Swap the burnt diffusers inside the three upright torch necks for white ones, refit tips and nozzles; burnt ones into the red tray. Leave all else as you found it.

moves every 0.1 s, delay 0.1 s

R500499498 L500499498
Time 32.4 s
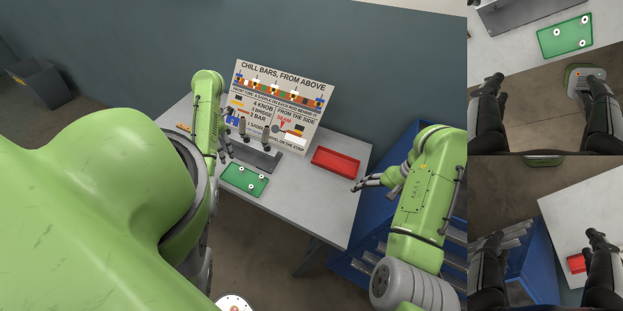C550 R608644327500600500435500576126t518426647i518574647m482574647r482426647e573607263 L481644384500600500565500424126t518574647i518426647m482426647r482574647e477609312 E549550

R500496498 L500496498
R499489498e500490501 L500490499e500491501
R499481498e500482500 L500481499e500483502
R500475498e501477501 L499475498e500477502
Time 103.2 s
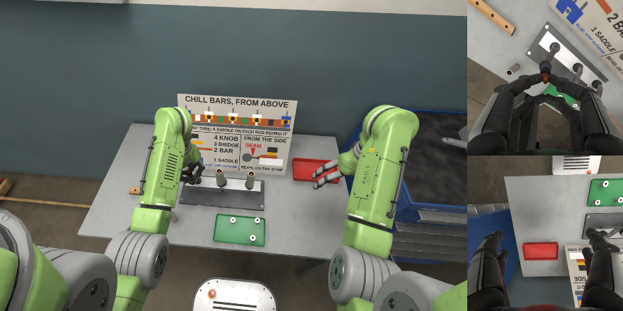C555 R580644327500600500400500509126t518426647i518574647m482574647r482426647e555607259 L461659344500600499584500555008t518512645i518488645m482495643r482505643e452611269 E505555

L502499501501481500500t501472483i500540472m500531477r500469477
L502499501500481500500t501470482i500542470m500533475r500467475
L502499501500481500500t501470481i500542469
L502499501500481500500r500467475
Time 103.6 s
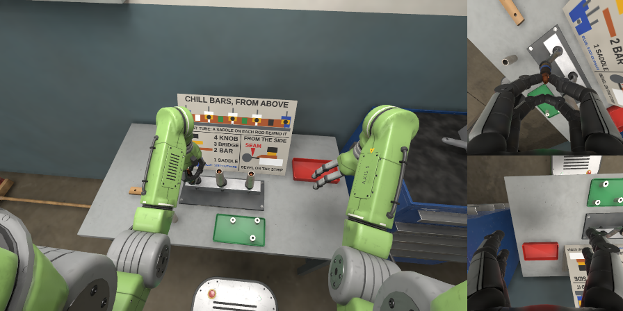C555 R579644327500600500400500509126t518426647i518574647m482574647r482426647e555607259 L462659345500600500564500577007t518512645i518489645m482496642r482505642e452613270 E505555

L501499501500482500500
L501499502500481500500
L501499502500481500500
L501499502500481500500
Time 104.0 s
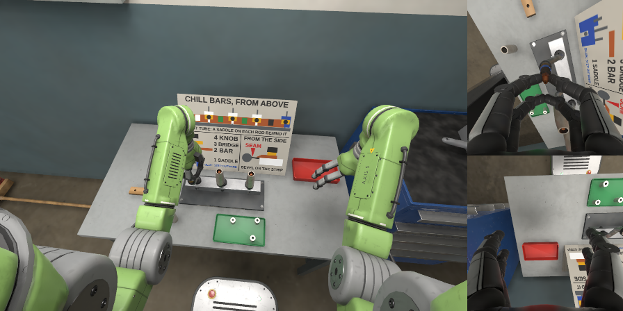C555 R579645327500600500400500509126t518426647i518574647m482574647r482426647e555607259 L463659346500600500540500592007t519512645i518489645m482496642r482505642e453615272 E505555

L501499502500481500500
L500499502500481500500
L500499501500482500500
L500499501500482500500
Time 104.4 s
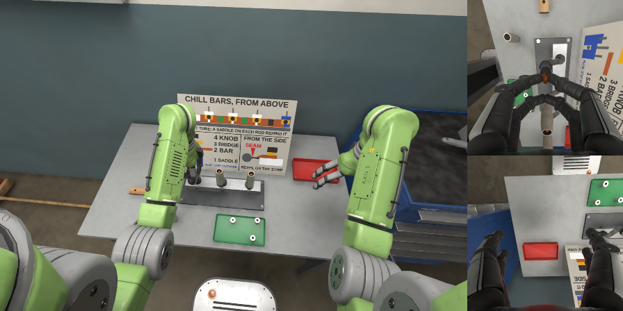C555 R579644327500600500400500509126t518426647i518574647m482574647r482426647e555607259 L464659347501600499512501599007t519511645i518489645m482496642r482505642e453616274 E505555

L500499501500481500500
L499499501501481501500
L499499501500481501500
L499499501500481500500
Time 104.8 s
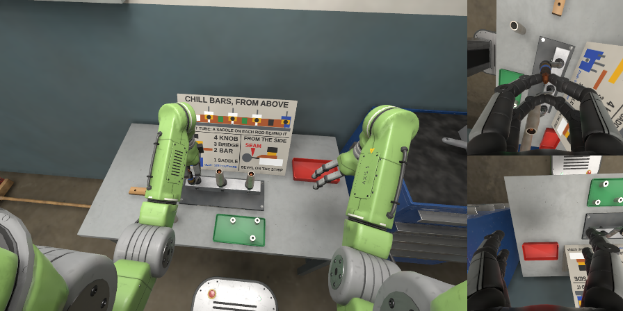C555 R579645327500600500400500509126t518426647i518574647m482574647r482426647e555607259 L464659348500600500483500599007t519512645i518489645m482496642r482505642e453618275 E505555

L498499501500481500500
L498499501500481500500
L498499501500481500500
L498499501500481500500
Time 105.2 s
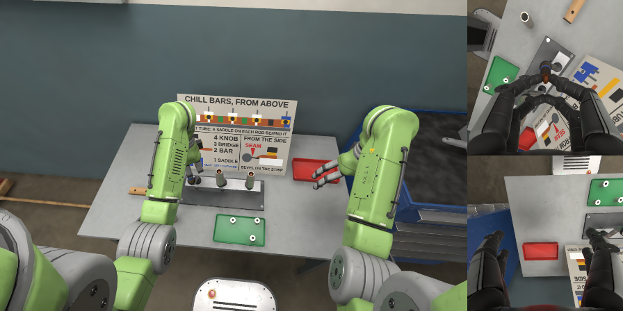C555 R579645327500600500400500509126t518426647i518574647m482574647r482426647e555607259 L463659350500600500456500590007t519512645i518489645m482496642r482505642e453619276 E505555

L498499501500481500500
L498499500500481500500e500498502
L498499500500481500500e500497501
L498499500500481500500
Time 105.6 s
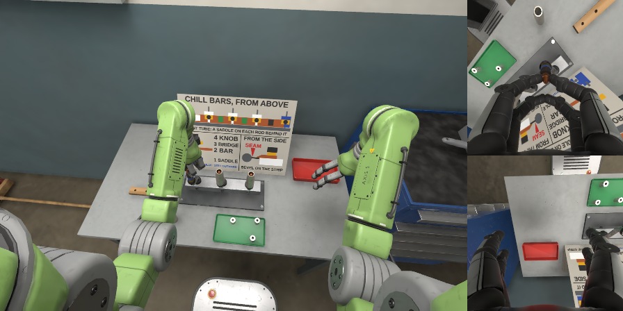C555 R579645327500600500400500509126t518426647i518574647m482574647r482426647e555607259 L462660351500600500432500573007t519512645i518489645m482496642r482505642e453620277 E505555

L498499499500481500500
L498499499500481500500e500499501
L498499499500482500500e500498501
L497499499500481500500e500500501
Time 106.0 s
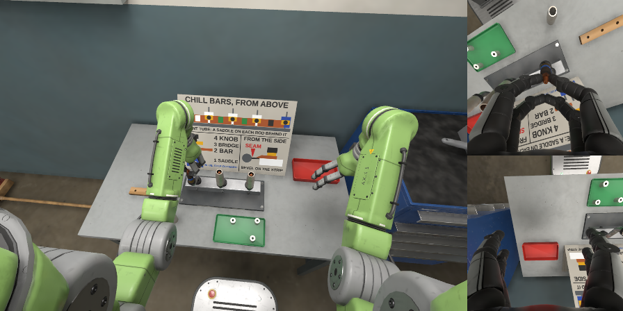C555 R579646327500600500400500509126t518426647i518574647m482574647r482426647e555608258 L461660352500600500414500551007t519512645i518489645m482496642r482505642e453620278 E505555

L497499499500481500500
L497499498500481500500
L497499498500481500500e499498501
L497499498500481500500
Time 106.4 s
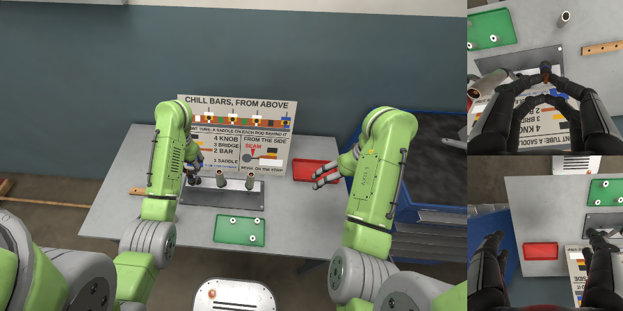C555 R579645327500600500400500509126t518426647i518574647m482574647r482426647e555608259 L460660352500600500403500525007t519512645i518489645m482496642r482505642e453621278 E505555

L497499498500481500500
L498499498500481500500
L498499498500481500500
L498499497500481500500
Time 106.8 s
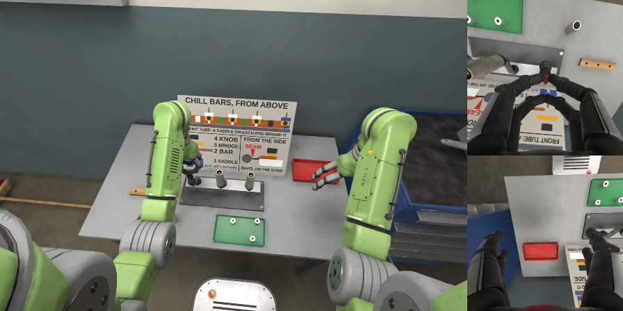C555 R579646327500600500400500509126t518426647i518574647m482574647r482426647e555608259 L459661353500600501400500496007t519512645i518489645m482496642r482505642e452622278 E505555

L498499497500482500500
L498499497500482500500
L498499497499481500500
L498499497499481500500
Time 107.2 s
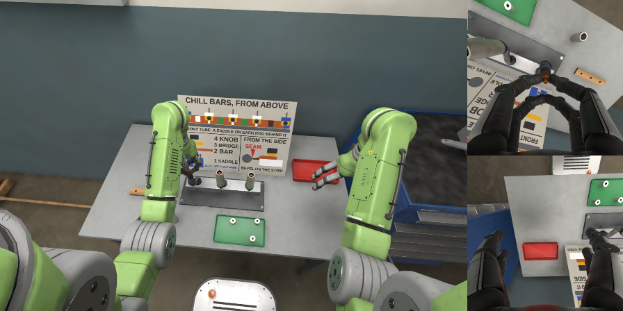C555 R580646327500600500400500509126t518426647i518574647m482574647r482426647e555608258 L458661352500600501405500468007t519512645i518489645m482496642r482505642e452623278 E505555

L498499496500481500500
L498499496500481500500
L499499496500481500500
L499499496500482500500
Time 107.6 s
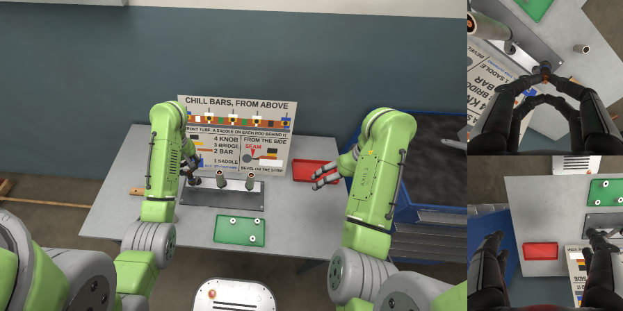C555 R580646327500600500400500509126t518426647i518574647m482574647r482426647e555608258 L456661352500600500419500442007t519512645i518489645m482496642r482505642e452625278 E505555

L499499496500482500500
L499499495500481500500
L499499495500481499500
L499499495500481499500t499471482i501542469m500533475
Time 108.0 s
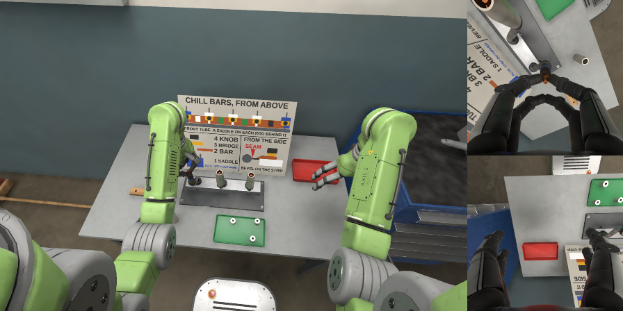C555 R580646327500600500400500509126t518426647i518574647m482574647r482426647e555608259 L455661351499600500439500421007t519511645i518489645m482496642r482505642e452626278 E505555

L500499494500481500500i501542469
L500499495500483500500t500471482i501542469
L500499496500486500500i501542469
L500499496500489500500
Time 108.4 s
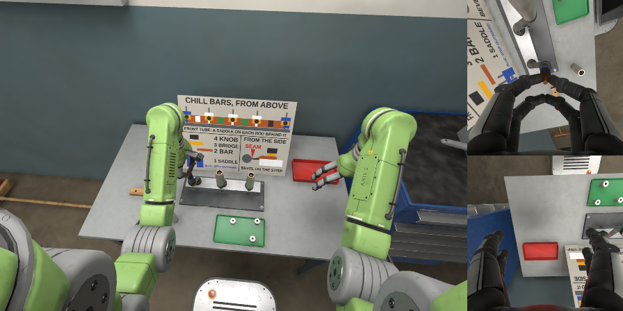C555 R579646327500600500400500509126t518426647i518574647m482574647r482426647e555608258 L455661350500600501463500407007t517511645i518489645m482496642r482505642e451627277 E505555

L500499497500492500500
L500499497500495500500
Le499480495
Le499480496
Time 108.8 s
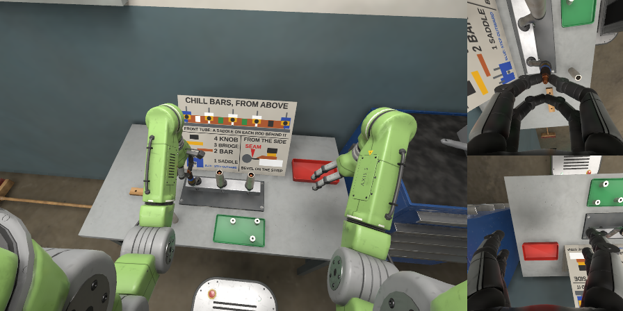C555 R579646327500600500400500509126t518426647i518574647m482574647r482426647e555608259 L454661349499600501476500403007t518511645i518489645m482496642r482505642e451627277 E505555

Le499480496
Le499480496
Le499480496
Le499480496
Le499480496
Le499480496
hold
hold
L501498498
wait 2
Le499493501
L501497499
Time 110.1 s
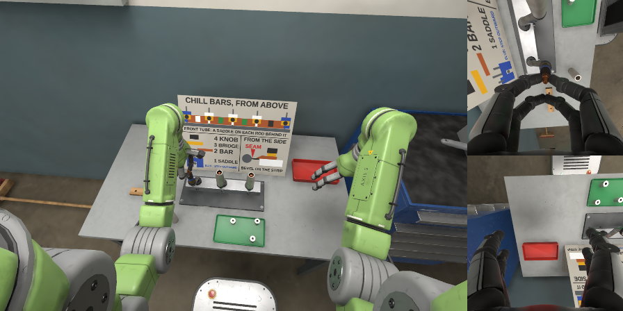C555 R580646327500600500400500509126t518426647i518574647m482574647r482426647e555608258 L454661349499600500477500403007t518511645i518489645m482496642r482505642e451627276 E505555

Re500501501 L501496499e500492501
hold
L500499499500500500500
hold
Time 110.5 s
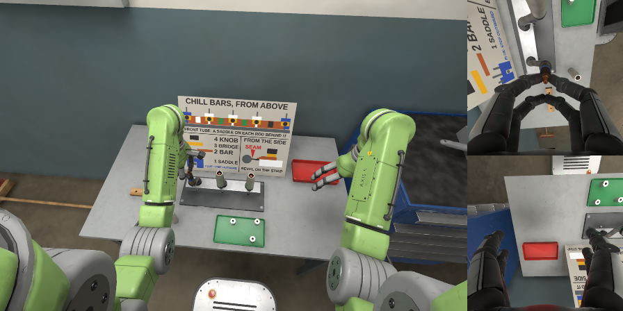C555 R580647327500600500400500509126t518426647i518574647m482574647r482426647e555609259 L454662349499600500477500403007t518512645i518489645m482496642r482505642e451626276 E505555

hold
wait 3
Lt500475486i500537475m500529480r500471480
L501499498500501499500t500489495i500518492m500514493r500486493
Lt500501500i500500501m500500501r500500501
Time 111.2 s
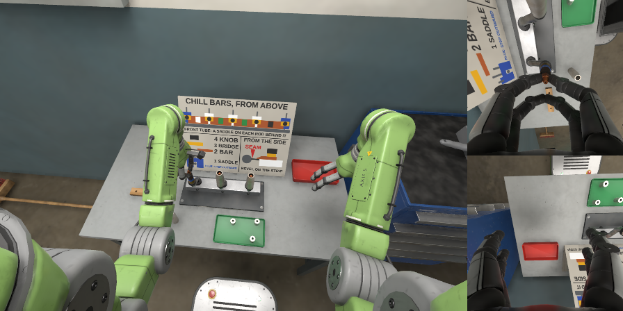C555 R579647327500600500400500509126t518426647i518574647m482574647r482426647e555609259 L454662349499600500477500403007t518512645i518489645m482496642r482505642e451626276 E505555

Lt500501500i500499500m500499500r500501500
Lt500501499i500499499m500499499r500501499
Lt500501500i500499499m500499499r500501499
Lt500503500i500498500m500498500r500502500
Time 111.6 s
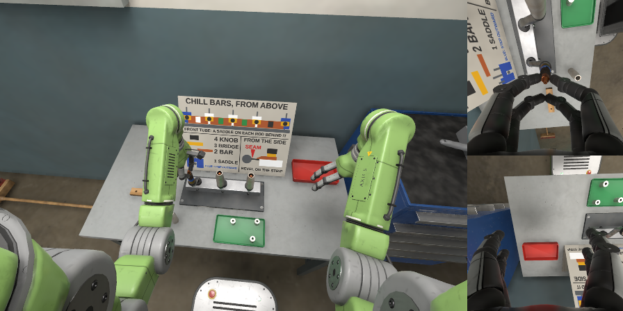C555 R580647327500600500400500509126t518426647i518574647m482574647r482426647e555609259 L455662349500600500476500403012t518514645i518486646m482493643r482507643e451626276 E505555

Li500498500m500498500r500502500
Lt500501500
Lt500501500i500498500m500494501r500505501
Lt500502501i500497501m500492503r500507503
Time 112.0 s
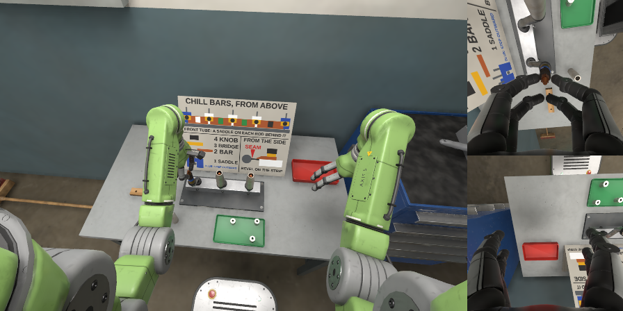C555 R579647327500600500400500509126t518426647i518574647m482574647r482426647e555609259 L455662349500600500476500403017t518517645i518484646m482491643r482510643e451626276 E505555

L500499500500502500500m500492503r500508503
L500499500500505500500t501502501i500498501m500494502r500506502
L500499500500508500500m500496501r500504501
L500499501500511500500t500501500i500499500
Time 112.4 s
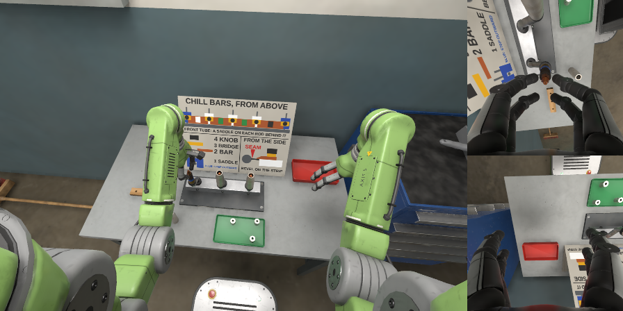C555 R579647327500600500400500509126t518426647i518574647m482574647r482426647e555609259 L455662349500600500471500404022t518519646i518481647m482482646r482518646e451625277 E505555

L500499501501515500500t500501500
L501499501501517500500i500499500
L501500501500518500500m500499500
L502500502500519500500
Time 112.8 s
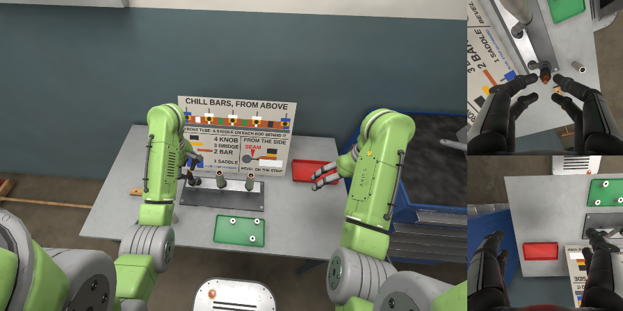C555 R579647327500600500400500509126t518426647i518574647m482574647r482426647e555609259 L455662350500600500450500413024t519520646i518480647m482481646r482519646e451625277 E505555

L502499502500519500500
L502499501500519500500
L502499501500519500500
L502499501500519500500
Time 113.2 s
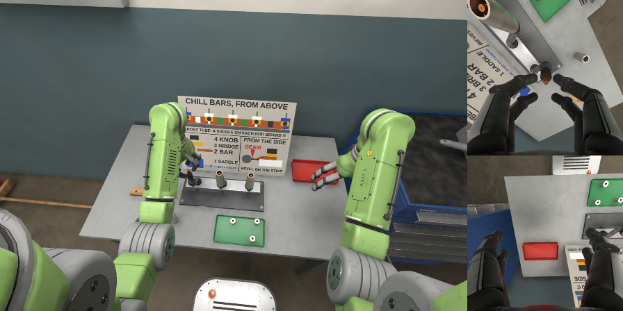C555 R579647327500600500400500509126t518426647i518574647m482574647r482426647e555609259 L456662351500600500427500432024t519520646i518480647m482480646r482519646e452623278 E505555

L502499501500519500500
L502500500500519500500
L502499500501519500500
L503499499501519500500
